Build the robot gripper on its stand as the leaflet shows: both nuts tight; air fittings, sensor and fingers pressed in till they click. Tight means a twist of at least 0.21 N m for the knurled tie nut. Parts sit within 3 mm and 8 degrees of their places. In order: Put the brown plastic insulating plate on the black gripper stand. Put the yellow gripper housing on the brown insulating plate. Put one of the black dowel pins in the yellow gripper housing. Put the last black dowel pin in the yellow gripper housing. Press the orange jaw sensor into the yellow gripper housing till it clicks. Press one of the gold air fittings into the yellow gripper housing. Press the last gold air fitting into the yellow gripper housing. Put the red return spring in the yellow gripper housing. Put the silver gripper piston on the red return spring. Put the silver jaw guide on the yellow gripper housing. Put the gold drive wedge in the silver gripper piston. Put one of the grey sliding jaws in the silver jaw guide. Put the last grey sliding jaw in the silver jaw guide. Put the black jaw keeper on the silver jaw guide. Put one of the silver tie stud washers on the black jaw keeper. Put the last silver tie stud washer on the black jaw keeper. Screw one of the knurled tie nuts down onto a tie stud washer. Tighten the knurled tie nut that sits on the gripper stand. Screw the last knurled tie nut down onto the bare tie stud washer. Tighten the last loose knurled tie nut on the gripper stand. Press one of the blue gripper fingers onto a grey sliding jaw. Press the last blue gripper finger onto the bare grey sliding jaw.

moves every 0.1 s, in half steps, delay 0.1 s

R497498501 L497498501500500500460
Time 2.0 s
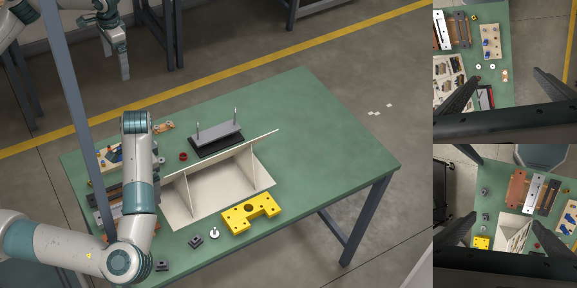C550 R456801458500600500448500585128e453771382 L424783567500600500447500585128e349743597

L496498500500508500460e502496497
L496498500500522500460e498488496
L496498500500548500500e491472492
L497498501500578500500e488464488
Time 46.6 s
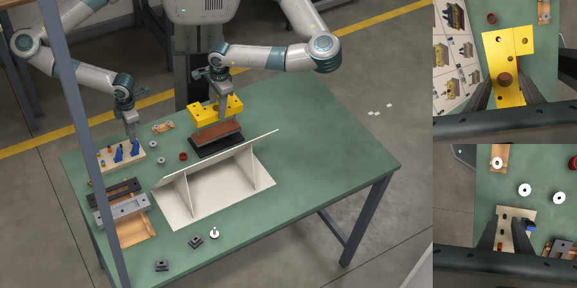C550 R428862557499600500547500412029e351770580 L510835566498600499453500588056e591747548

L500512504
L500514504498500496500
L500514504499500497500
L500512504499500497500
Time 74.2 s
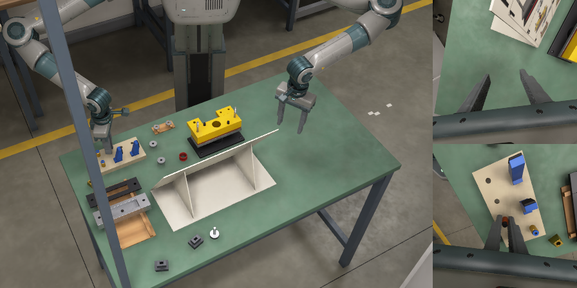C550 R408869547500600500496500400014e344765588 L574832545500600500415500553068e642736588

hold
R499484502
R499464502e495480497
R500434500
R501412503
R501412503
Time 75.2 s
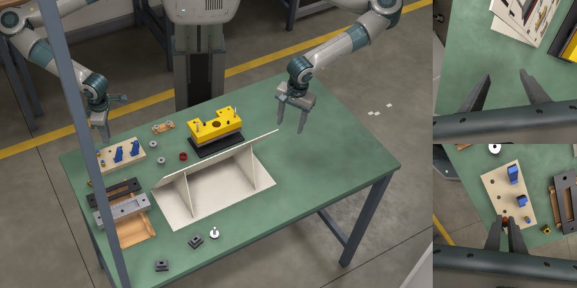C550 R408853547500600500496500400014e341757590 L574831545500600500415500553068e642736588

hold
hold
hold
R515494506500504500500
R533490511500506500500
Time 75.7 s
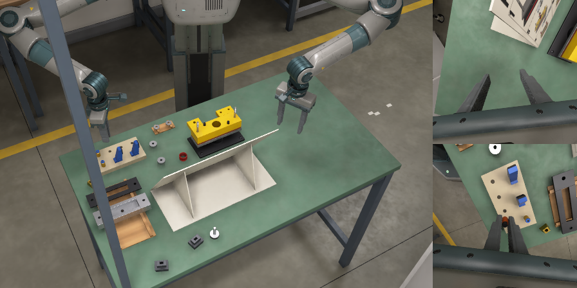C550 R408852547500600500496500400014e340757590 L574832545500600500415500553068e642736588

R566482518500512500500
R596476527500518500500
R626468535500524500500e560536419
R642464538500526500500
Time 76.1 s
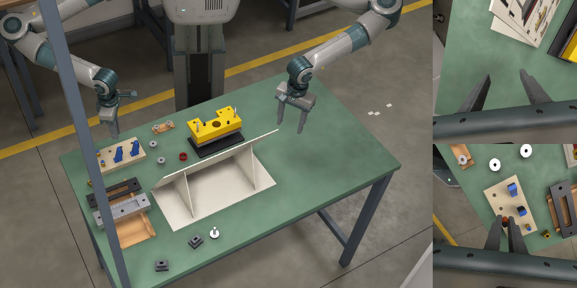C550 R419849550500600500489500401014e344760586 L574831545500600500415500553068e642736588

R652464542500528500500
R655470544500528500500
R657480545500528500500
R657490545500528500500
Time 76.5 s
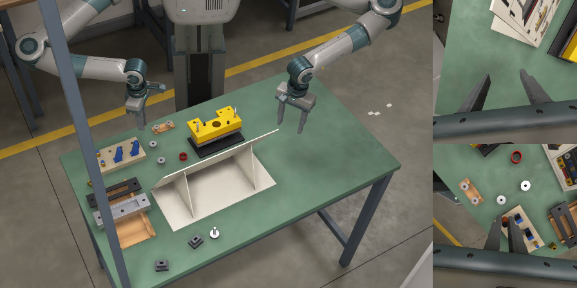C550 R444844556500600500473500404014e358768569 L574832545500600500415500553068e642736588

R658500543500530500500e659572413
R657506545500530500500e665570426
R649510543499528497500e661564445
R635512539499524497500
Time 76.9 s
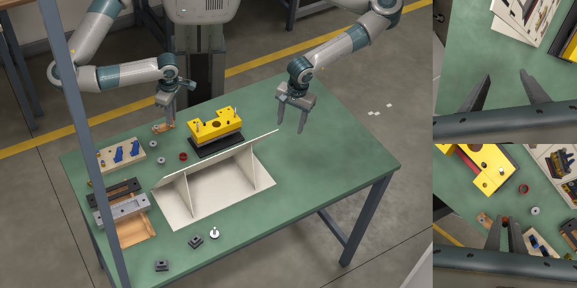C550 R467844562499600500459500409014e383780554 L574832545500600500415500553068e642735588

R605512530499520497500
R573510522498514499500
R538506514
hold
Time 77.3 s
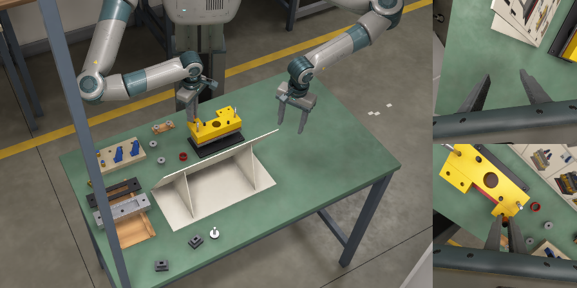C550 R486846567500600500449500414014e404789550 L575832545500600500415500553068e642736588

hold
hold
hold
hold
hold
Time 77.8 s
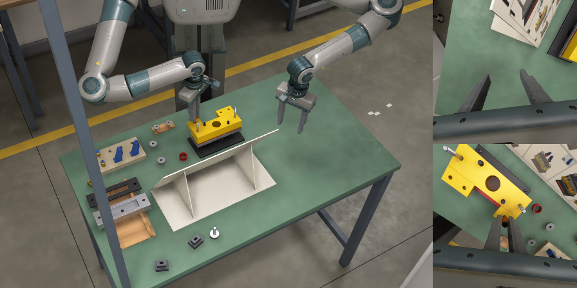C550 R489846568500600500447500415014e407790549 L574832545500600500415500553068e642736588

hold
R496498502
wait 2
R496502502
R495504504502500501500
R495506504
R495506504
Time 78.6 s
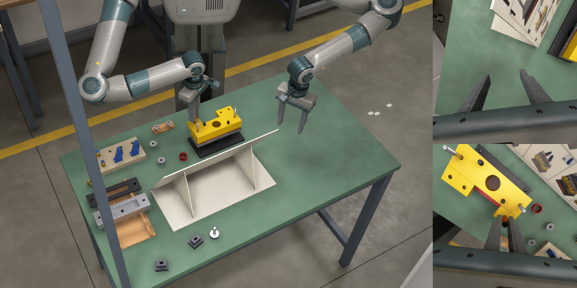C550 R488847568500600500448500415014e407790550 L575832545500600500415500553068e642736588

R496508502
R498508503
R499512502
R499514502
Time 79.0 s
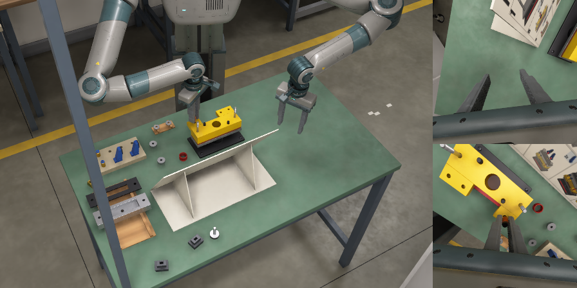C550 R488848568499600500447500415014e406791550 L575832545500600500415500553068e642736588

R497516501
R496514502
R496512502
R496510502
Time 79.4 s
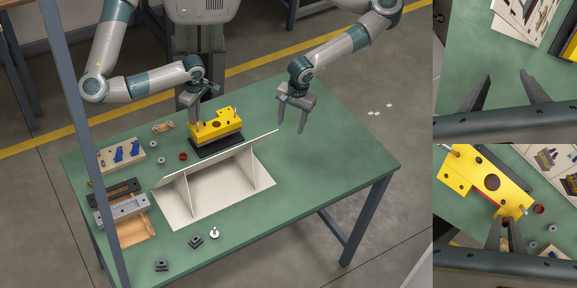C550 R488851568500600501447500415014e406792551 L575832545500600500415500553068e642736588

R496508502500500500500
hold
hold
R496506502
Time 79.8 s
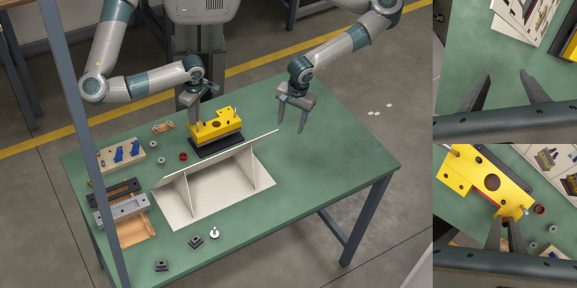C550 R488851568500600500448500415014e406792551 L575832545500600500415500553068e642736588

R496502502
R496498502
R496496502
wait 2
R496496502500500500514
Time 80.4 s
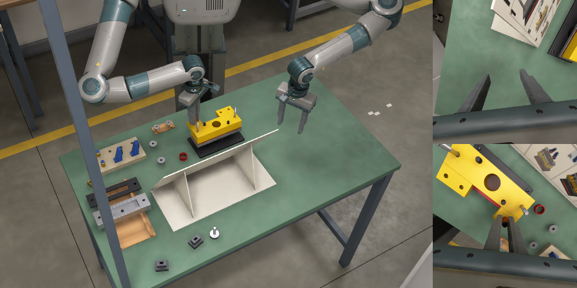C550 R488851568500600500448500415014e406792551 L575832545500600500415500553068e642736588

R496496502500500500512
hold
hold
R499496502
R497484501
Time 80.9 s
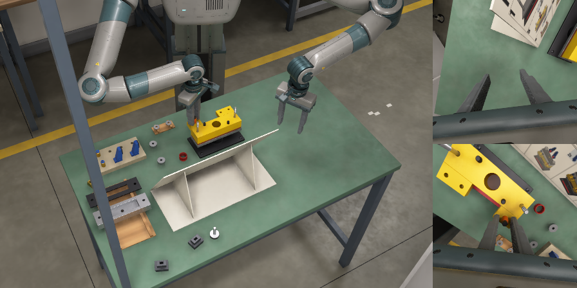C550 R488850568500600500447500415026e406792551 L574832545500600499415500553068e642736588

R494466499e499476486
R485436498e493436465
R469416493e477416461
R430432481
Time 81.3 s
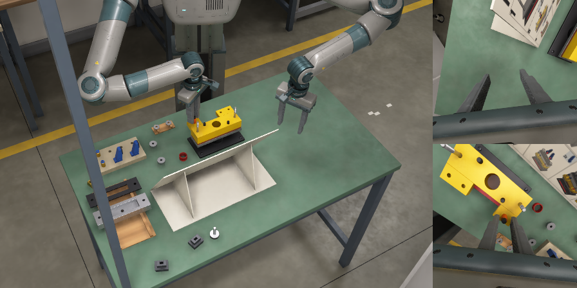C550 R487846568500600500448500415026e406788549 L575832545500600500415500553068e642736588

R389468471
R359502463
R347520460500500500510
R345528459
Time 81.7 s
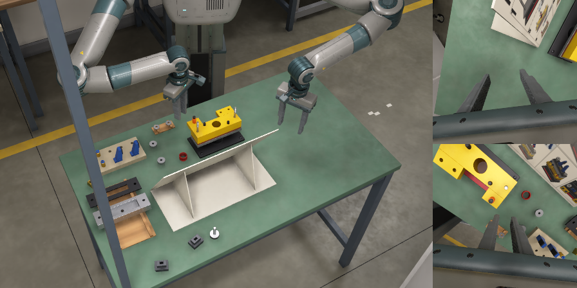C550 R473838564500600500447500415026e389777550 L575832545500600500415500553068e642735588

R348530458e351452593
R348530458e364448598
R348530458500502500500e377446601
R348530458e393448601
